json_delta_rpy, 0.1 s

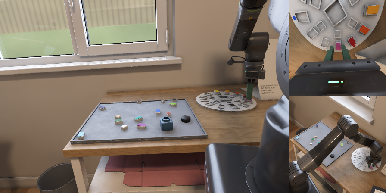R 656 -85 43, 0 0 -100, 96 -27 0, 26. Base. Camera -145 159 312, 91 27 -32, 26 -96 -7

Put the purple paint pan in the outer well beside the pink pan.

{"arm": {"position": {"x": -6.5, "y": 9.4, "z": 13.2}, "rotation": {"roll": 0.1, "pitch": 0.1, "yaw": 0.5}, "grip": 0.30}}
